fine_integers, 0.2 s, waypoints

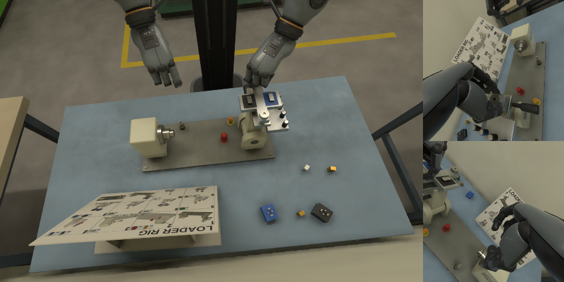R 500 -171 318, 0 0 -100, 97 26 0, 17, tips 17 23 107, 26 69 109, 6 44 75, -13 40 66. L 511 65 278, 0 1 -100, -66 75 1, 9, tips 16 -28 123, 25 -62 125, 6 -44 64, -13 -42 57. Base. Camera 881 -75 752, -40 -1 -92, 10 99 -5
49981,-17087,31789,19147,24881,39,1687,1726,2330,10723,2602,6933,10881,560,4401,7496,-1312,4033,6649,51050,6518,27758,-11058,29353,166,875,1642,-2780,12319,2483,-6166,12467,560,-4444,6431,-1343,-4158,5705,0,0,0

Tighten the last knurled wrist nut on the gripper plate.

50001,-17066,31772,19179,24864,14,1647,1732,2345,10730,2569,6888,10875,560,4420,7444,-1318,4032,6659,51240,6566,27745,-5260,30996,119,0,1783,-3829,12069,2404,-5059,12091,560,-4433,6412,-1323,-4111,5727,2,0,4
